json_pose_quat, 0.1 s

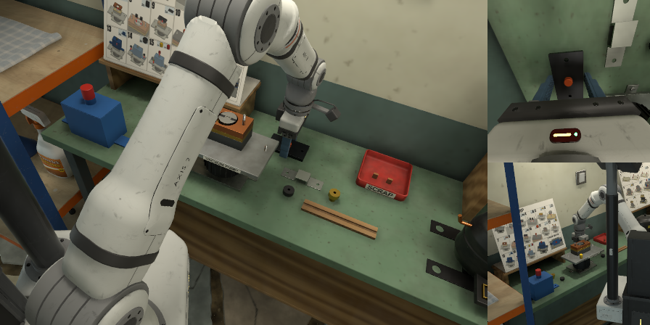R 423 470 15, 0 0 -100, -49 -87 0, 60. Base. Camera 206 -188 648, 11 68 -72, 99 -8 8
{"arm": {"position": [0.423, 0.470, 0.015], "rotation": [0.000, -0.968, 0.252, 0.001], "gripper": 0.060}, "base": [0.000, 0.000, 0.000]}

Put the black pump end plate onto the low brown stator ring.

{"arm": {"gripper": 0.047}}
